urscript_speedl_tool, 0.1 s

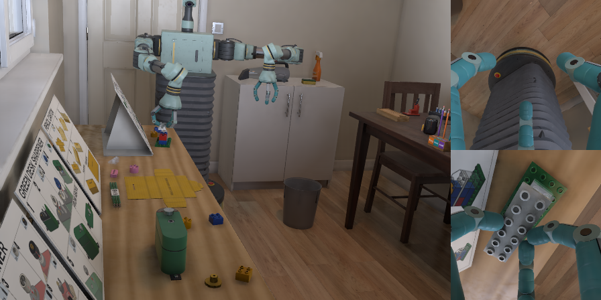R -220 525 2027, -16 99 3, 98 15 11, 22, tips 0 -34 134, 5 7 132, -12 7 130. L 238 443 2396, 0 100 0, 2 0 -100, 76, tips 0 46 147, 39 -23 147, -40 -23 146. Base. Camera 598, 2 29 96, 100 -7 0

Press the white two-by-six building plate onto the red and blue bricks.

speedl(in_tool([0.001, 0.024, 0.023, -0.01, -0.02, 0.13]), a=5) # right
rq_move(242) # right
set_thumb([0.000, 0.000, 0.000]) # right
set_index([0.000, 0.000, 0.000]) # right
set_middle([0.000, 0.000, 0.000]) # right
speedl(in_tool([0.000, 0.000, 0.000, 0.00, 0.00, 0.00]), a=5) # left
rq_move(118) # left
set_thumb([0.000, 0.000, 0.000]) # left
set_index([0.000, 0.000, 0.000]) # left
set_middle([0.000, 0.000, 0.000]) # left
set_base([0.000, 0.000, 0.00])
